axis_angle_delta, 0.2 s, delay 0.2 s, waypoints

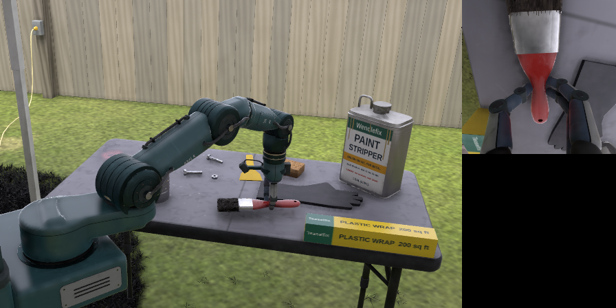R 644 46 32, 1 0 -100, 56 83 1, 17, tips 0 -16 122, 10 16 123, -10 15 123. Camera -179 -832 696, 56 72 -40, 80 -60 4

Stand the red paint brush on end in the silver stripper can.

position: -0.2 0.0 2.1; rotation: 0.13 0.99 0.02 0.1; gripper: 0.2; thumb: 0.0 1.9 -0.9; index: 0.0 -1.5 -0.5; middle: 0.0 -1.6 -0.6
